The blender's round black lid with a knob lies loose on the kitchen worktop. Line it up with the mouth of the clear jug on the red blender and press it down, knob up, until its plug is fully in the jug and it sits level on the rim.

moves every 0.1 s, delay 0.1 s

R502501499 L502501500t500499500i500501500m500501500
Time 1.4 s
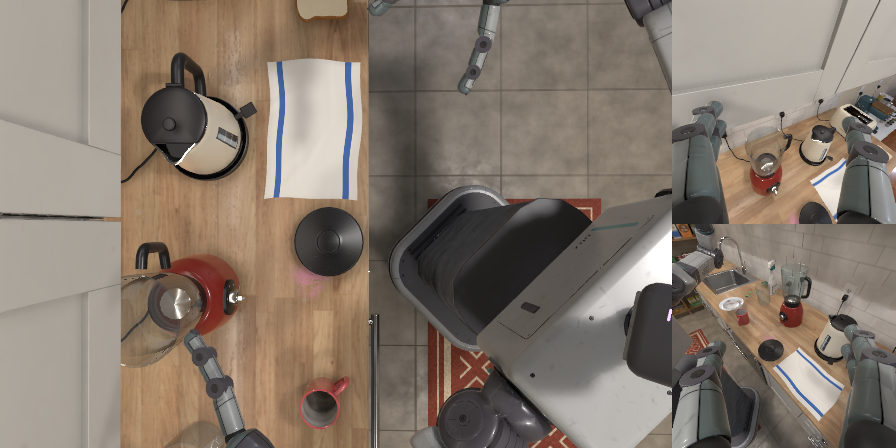C588 R519662307438542434425495566126t500425646i512574647m488574647e623710346 L447627204420530552553495585126t500575645i512426647m488426647e484682117

R502500501 L506503503t500494500i500506500m500506500
L513509507t500488500i500512500m500512500
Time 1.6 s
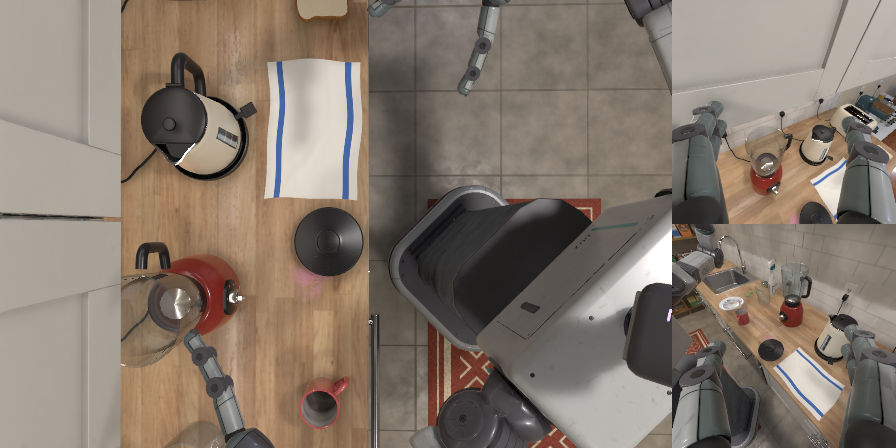C588 R519662307438542434425495566126t500425646i512574647m488574647e623710346 L447628204420530552553494585126t500574646i512427647m488427647e484683118

L516518514t500489500i500512500m500511500
L515527521t500491500i500511500m500511500
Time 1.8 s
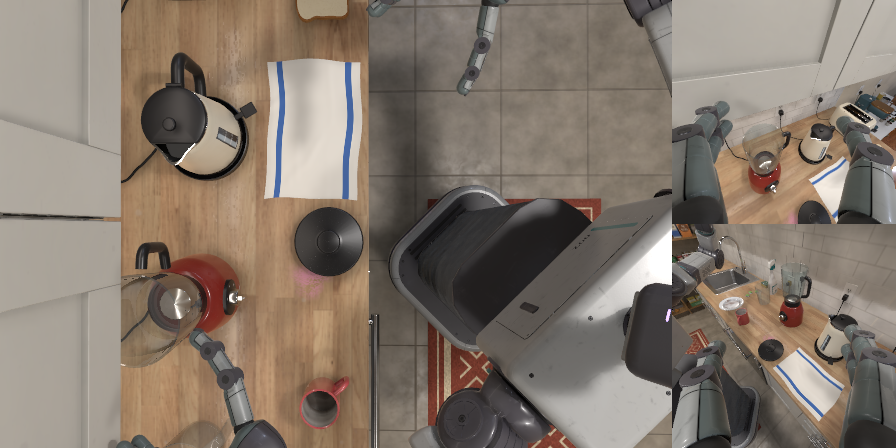C588 R519662308438542434425495566126t500425646i512574647m488574647e623710346 L449630206420530552553494585114t500566646i512435647m488435647e483684118

L511536527t500493500i500511500m500511500
L507543531t500494500i500511500m500511500
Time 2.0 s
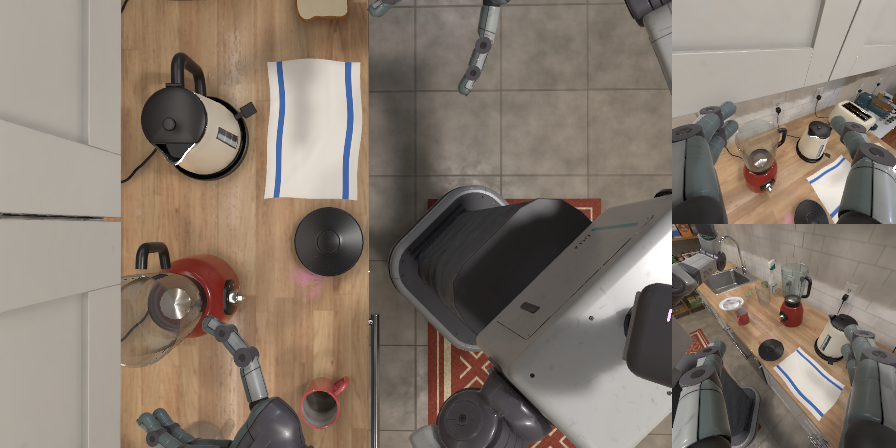C588 R519662308438542434425495566126t500425646i512574647m488574647e623710346 L452637211420529552553494585103t500561646i512442647m488441647e482686119

R502501500 L502545533499502500500t500494500i500511500m500511500
L499545533498505500500t500494500i500511500m500511500
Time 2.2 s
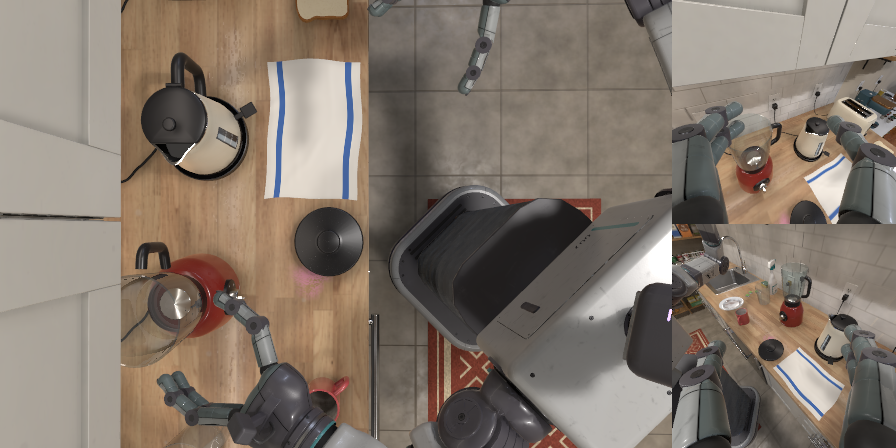C588 R519662308438542434425495566126t500425646i512574647m488574647e623710346 L452649219420530553554495584089t500556646i512450647m488450647e480693123

L497544533497508501500t500493500i500510500m500510500
L496545533496510501500t500492500i500505500m500504500
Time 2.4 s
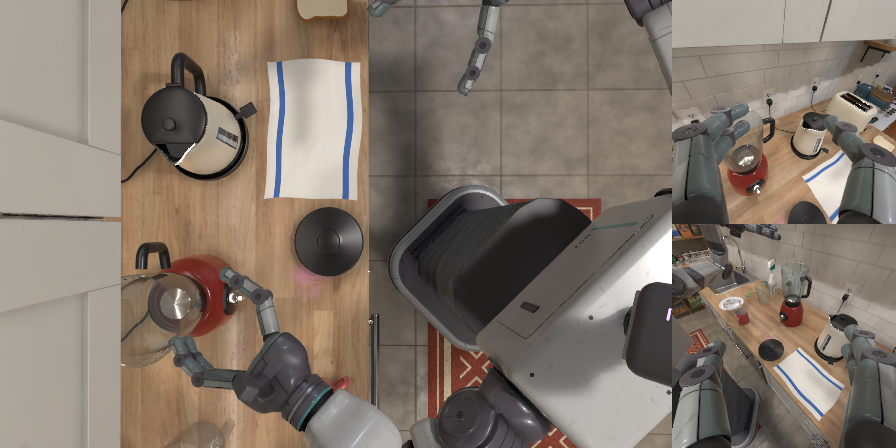C588 R519662308438542434425495566126t500425646i512574647m488574647e623710346 L451656224422531555557496582082t500553646i512455647m488455647e479697124

L494545532495512501500t500491500i500503500m500504500
L494545532495513501500t500491500
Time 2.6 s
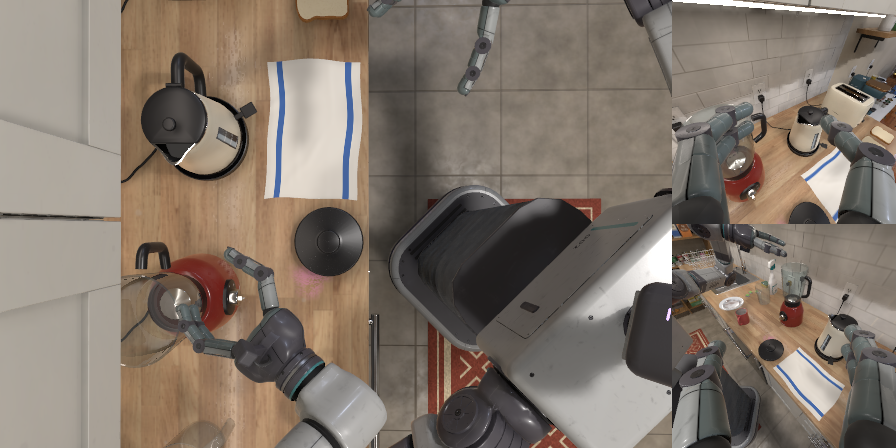C588 R519662307438542434425495566126t500425646i512574647m488574647e623710346 L450666231426532560563499578073t500549646i512458647m488458647e478706128

L494545531495512501500t500496499i500507499m500507499
L494546530495512500500t500502500i500501500m500501500
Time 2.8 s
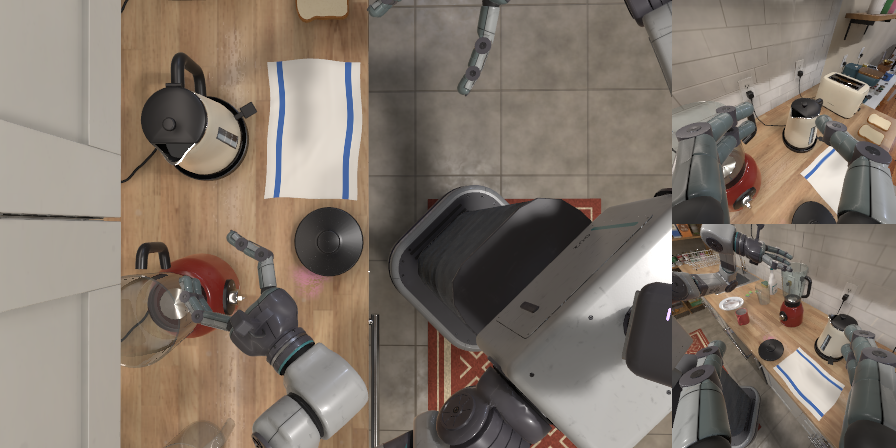C588 R519662307438542434425495566126t500425646i512574647m488574647e623710346 L448677240433534566571503570065t500543646i512460647m488461647e481717130

L496548528495512500500t500499500
L499549527495513501500t500498500
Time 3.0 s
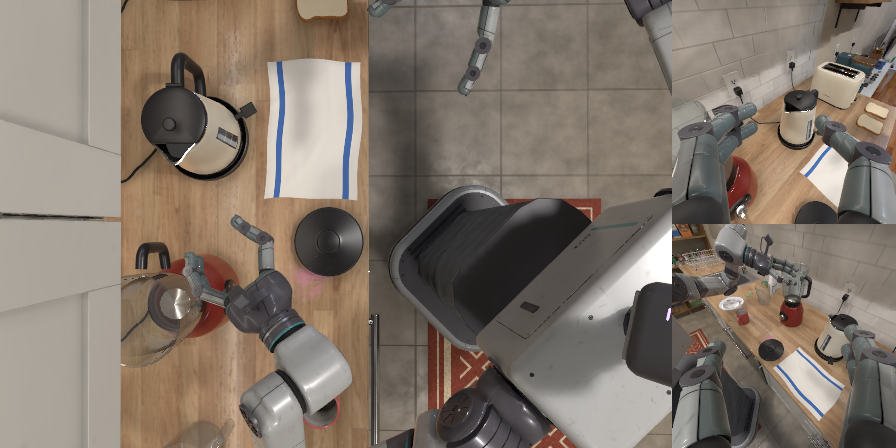C588 R519662307438542434425495566126t500425646i512574647m488574647e623710346 L446685245438536569576505565065t500544646i512462647m488462647e482720130

L502549523495513501500
L505551520495512501500
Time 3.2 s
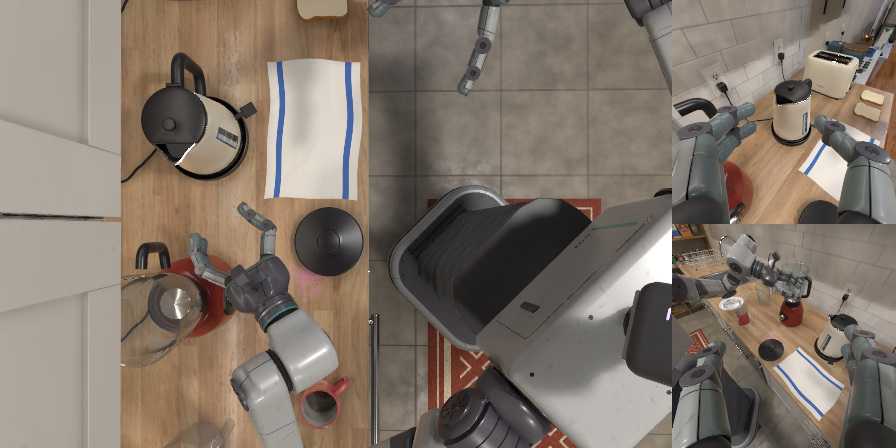C588 R519662308438542434425495566126t500425646i512574647m488574647e623710346 L446695250444538573581508558065t500542646i512460647m488461647e485724130

L510553515495512501500e517518495
L516553510495512501500e519517492
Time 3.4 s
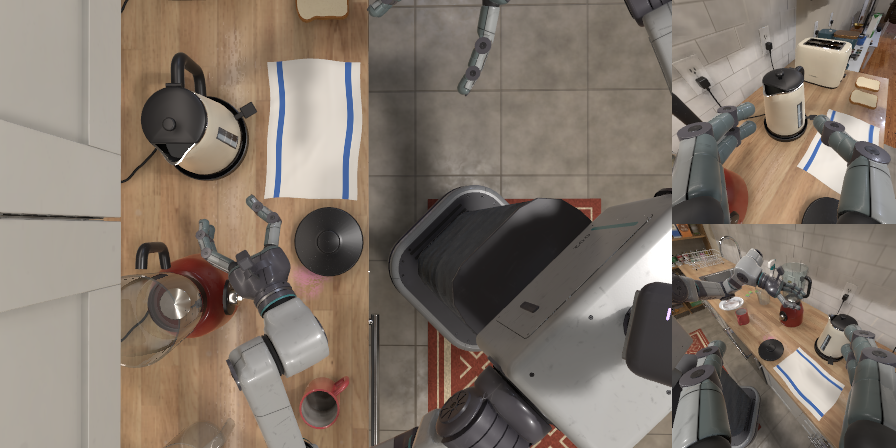C588 R519662308438542434425495566126t500425646i512574647m488574647e623710346 L447707254450541576586511550064t500542646i512460647m488461647e488728129

L522551502496511501500
L528548495497509500500
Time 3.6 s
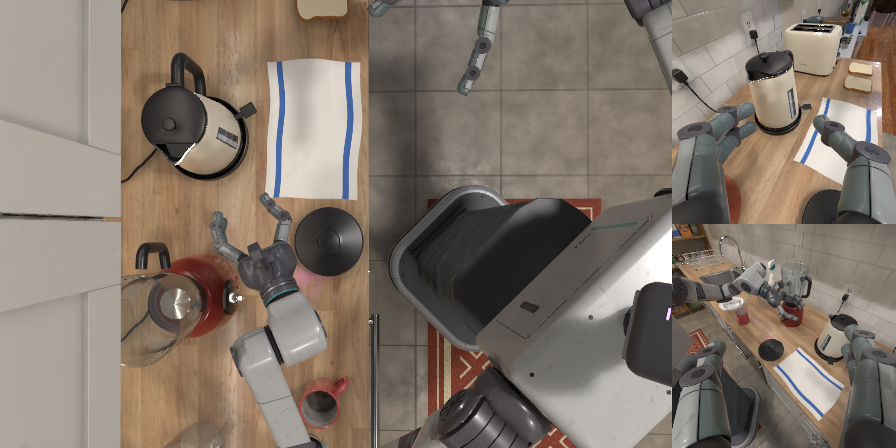C588 R519662308438542434425495566126t500425646i512574647m488574647e623710346 L452720256458544580591513540064t500542646i512460647m488461647e495733125

L533544488498506500500
L537543484
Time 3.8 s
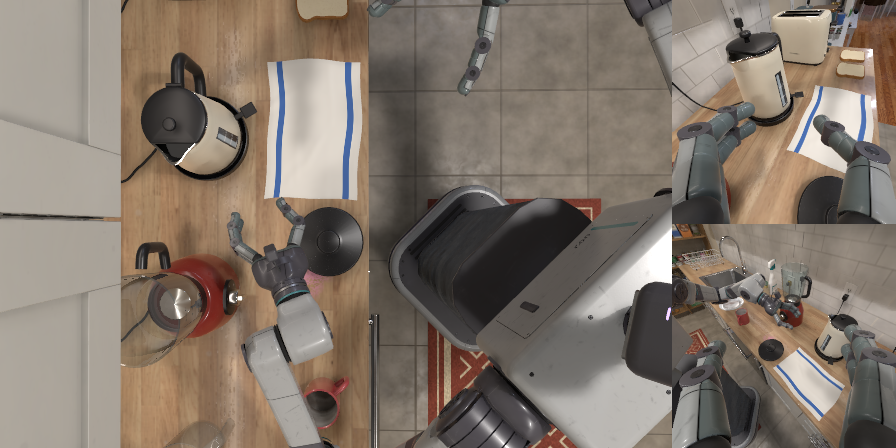C588 R519662307438542433425495566126t500425646i512574647m488574647e623710346 L458730253462545581592514536064t500542646i512460647m488461647e503736120

L537541483
L536541483
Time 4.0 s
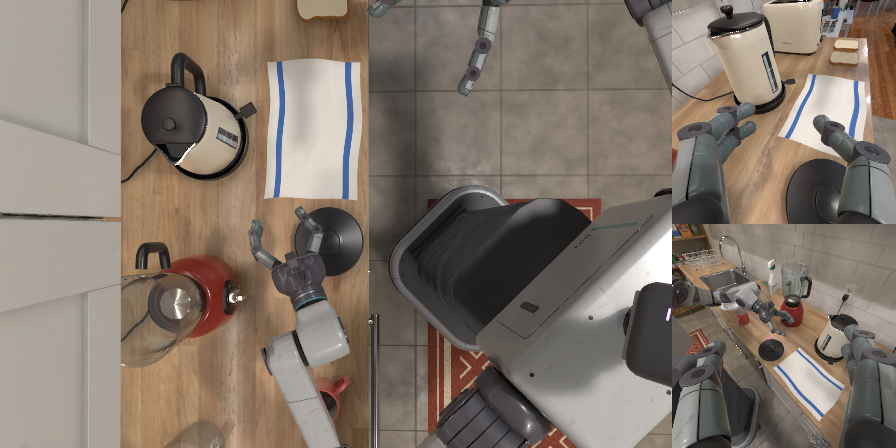C588 R519662307438542434425495566126t500425646i512574647m488574647e623710346 L464736251462545581592514535064t500542646i512460647m488461647e509738118

L534541484
L530538486
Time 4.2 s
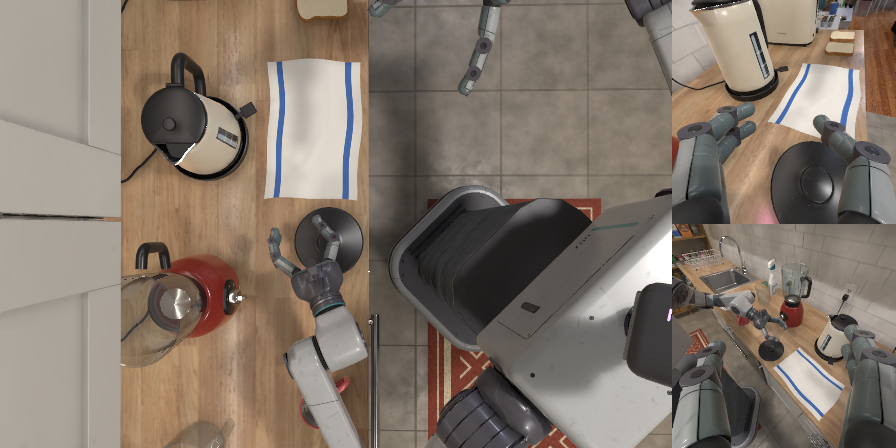C588 R519662307438542434425495566126t500425646i512574647m488574647e623710346 L472747246462545581592514535064t500542646i512460647m488461647e525739111

L526535488
L521529490
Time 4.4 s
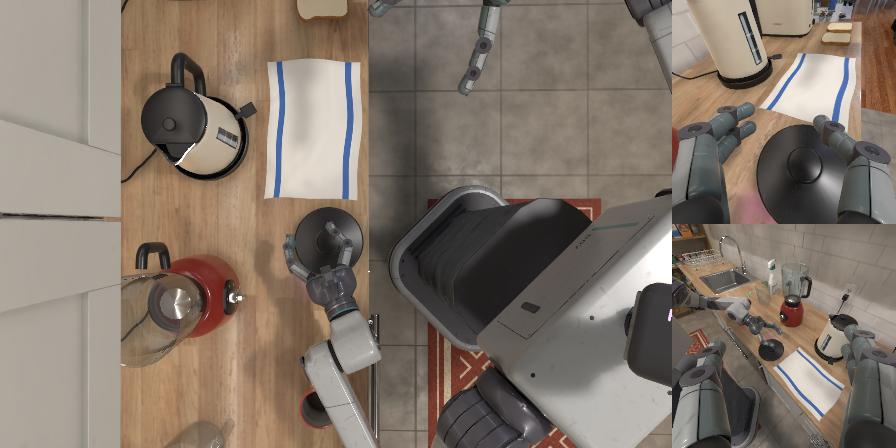C588 R519662307438542433425495566126t500425646i512574647m488574647e623710346 L477754243462545581592514536064t500542646i512460647m488461647e533738108

L517524493
L513519495
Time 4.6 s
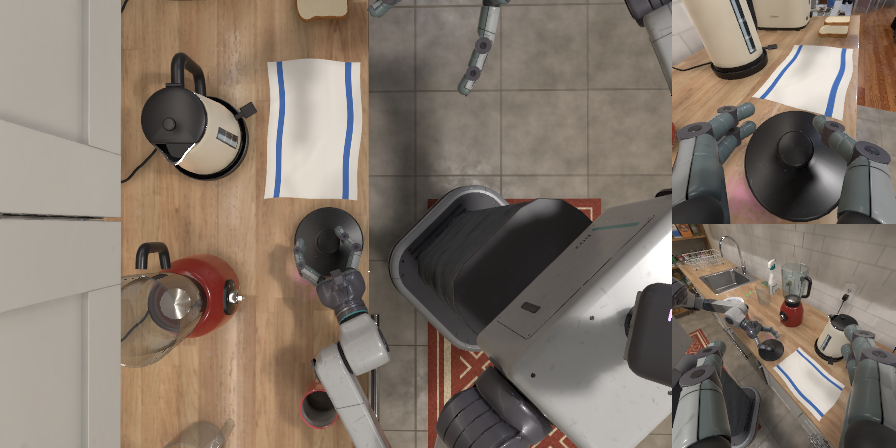C588 R519662307438542434425495566126t500425646i512574647m488574647e623710346 L480758242462545581592514536064t500542646i512460647m488461647e536737106

L509512497
hold
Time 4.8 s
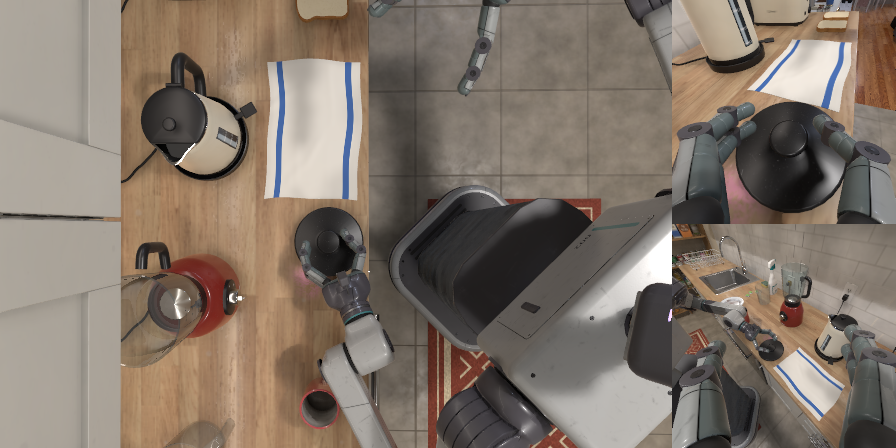C588 R519662307438542434425495566126t500425646i512574647m488574647e623710346 L482762241462545581592514535064t500542646i512460647m488461647e539737105

hold
hold
hold
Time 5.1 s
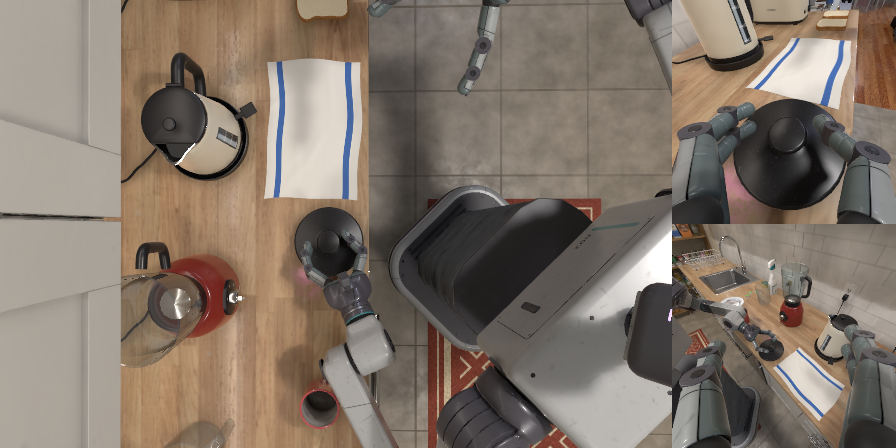C588 R519662308438542434425495566126t500425646i512574647m488574647e623710346 L482762241462545581592514535064t500542646i512460647m488461647e540736105

L503501500
L504501500
hold
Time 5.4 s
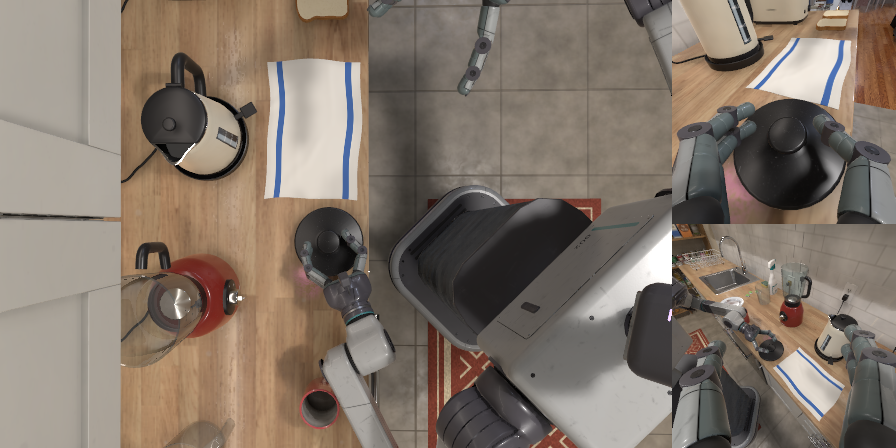C588 R519662307438542434425495566126t500425646i512574647m488574647e623710346 L482762241462545581592514535064t500542646i512460647m488461647e540736105

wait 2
L503502501
L504504501
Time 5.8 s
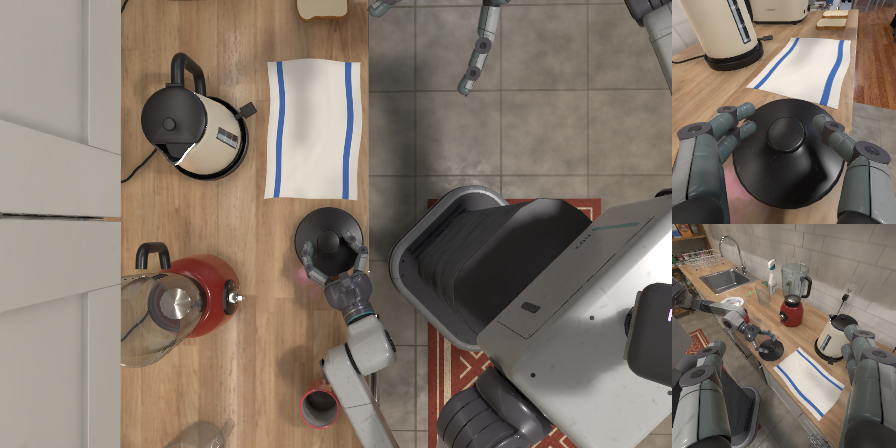C588 R519662307438542434425495566126t500425646i512574647m488574647e623710346 L483762241462545581592514535064t500542646i512460647m488461647e540736105

L504506500
L503507500
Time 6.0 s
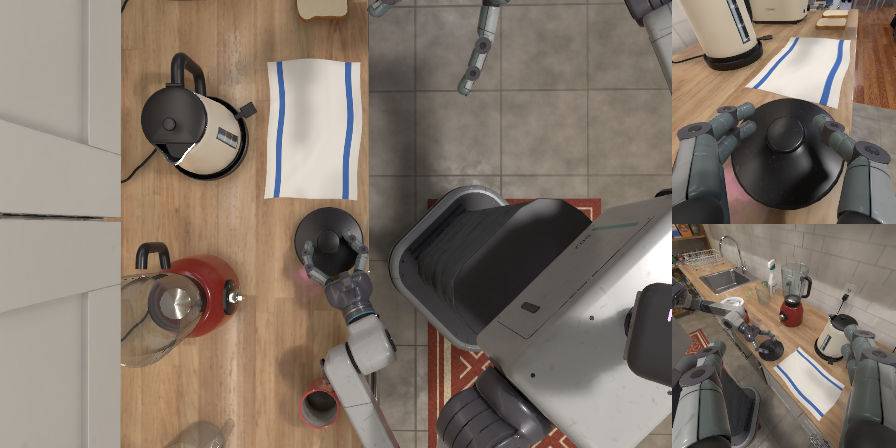C588 R519662308438542434425495566126t500425646i512574647m488574647e623710346 L483763241462545581592514535064t500542646i512460647m488461647e541736105

L502507500
L502507500500500500500
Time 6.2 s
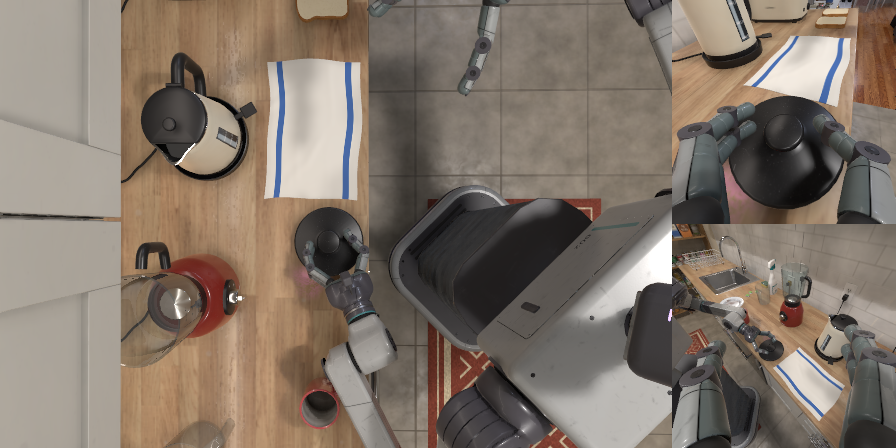C588 R519662308438542434425495566126t500425646i512574647m488574647e623710346 L483764241462545581592514535064t500542646i512460647m488461647e541736105

L502507500
L503506500
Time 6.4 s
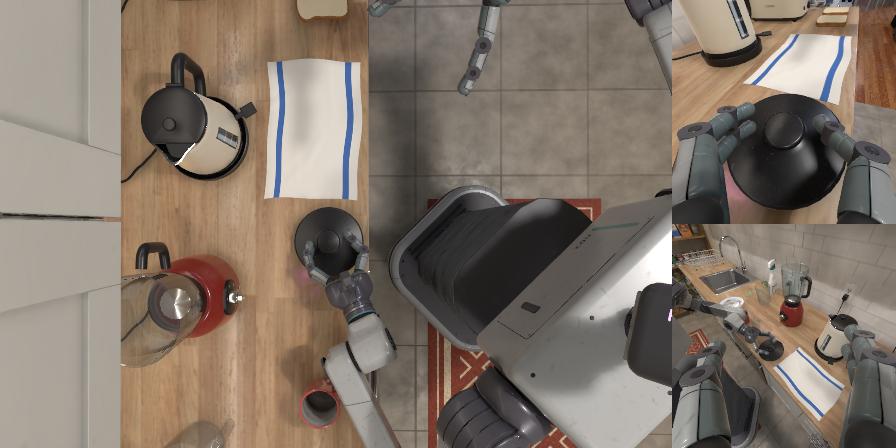C588 R519662308438542434425495566126t500425646i512574647m488574647e623710346 L483766241462545581592514535064t500542646i512460647m488461647e541737105

L503506500
L502507500
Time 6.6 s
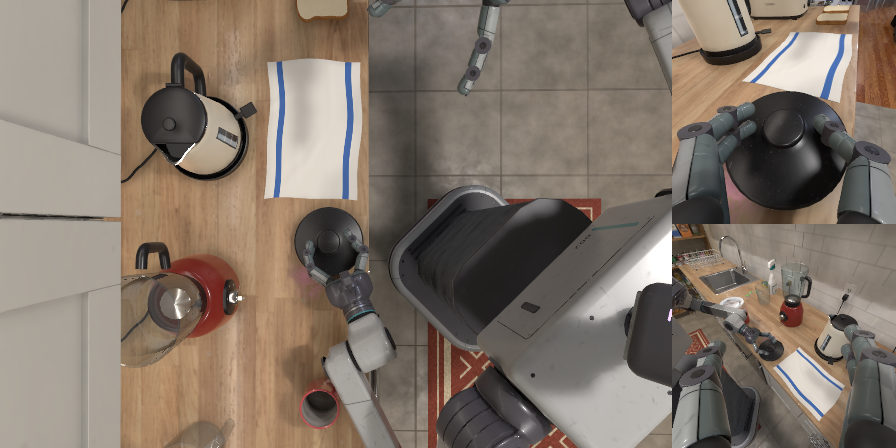C588 R519662307438542434425495566126t500425646i512574647m488574647e623710346 L483767241462545581592514535064t500541646i512460647m488461647e541737105

R502501499 L501500500
R502502500500500500500 L501499500
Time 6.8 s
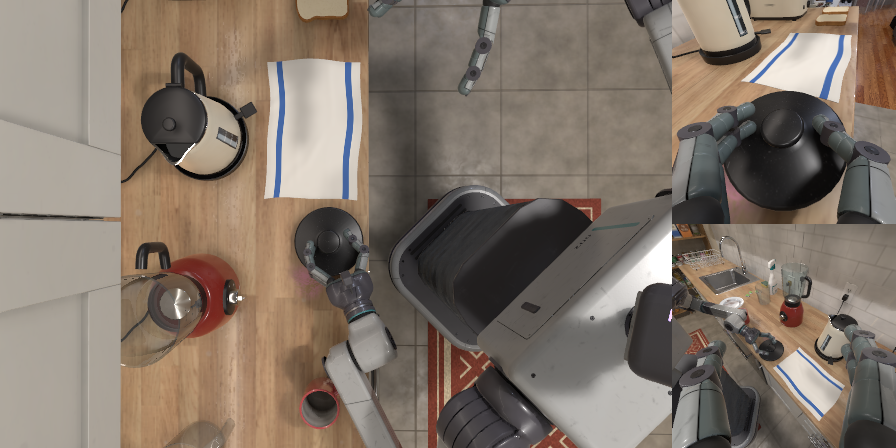C588 R519662307438542434425495566126t500425646i512574647m488574647e623710346 L483767241462545581593513535063t500540645i512460647m488461647e541736105

hold
hold
